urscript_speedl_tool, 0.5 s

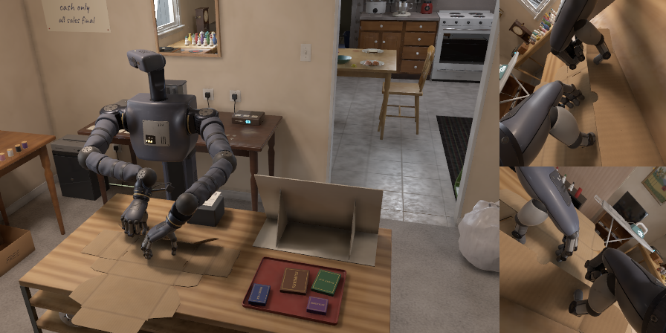R -416 911 1327, -4 99 -16, -27 -17 -95, 9, tips 19 18 106, 20 42 63, 6 44 74, -10 40 66, -21 39 59. L -327 928 1271, -1 100 -2, 100 1 0, 65, tips 12 -7 124, 21 -90 125, 4 -84 125, -12 -86 122, -27 -88 109. Base. Camera 945, -1 43 90, 100 3 0

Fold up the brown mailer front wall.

speedl(in_tool([-0.016, -0.091, -0.091, -0.02, 0.00, 0.00]), a=5) # right
rq_move(232) # right
set_thumb([0.000, 0.000, 0.000]) # right
set_index([0.000, 0.000, 0.000]) # right
set_middle([0.000, 0.000, 0.000]) # right
set_ring([0.000, 0.000, 0.000]) # right
set_little([0.000, 0.000, 0.000]) # right
speedl(in_tool([0.000, 0.000, 0.000, 0.00, 0.00, 0.00]), a=5) # left
rq_move(121) # left
set_thumb([0.000, 0.000, 0.000]) # left
set_index([-0.002, 0.002, -0.001]) # left
set_middle([0.000, 0.000, 0.000]) # left
set_ring([0.000, 0.000, 0.000]) # left
set_little([0.000, 0.000, 0.000]) # left
set_base([0.001, 0.000, -0.001])
